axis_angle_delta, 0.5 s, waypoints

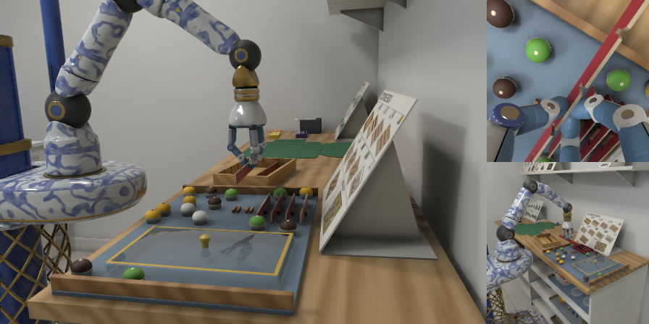R 539 -18 105, 1 0 -100, 100 -5 1, 0, tips 0 -7 145, 5 6 143, -5 6 143. Base. Camera 729 -1019 307, -20 96 -19, 98 19 -4

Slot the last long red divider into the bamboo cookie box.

position: -3.7 19.1 0.4; rotation: 0.05 0.03 -1.00 6.0; gripper: 2.1; thumb: 0.0 2.2 -1.6; index: -2.3 -1.6 -2.0; middle: 2.2 -1.6 -2.0
base: 0.0 0.0 0.0
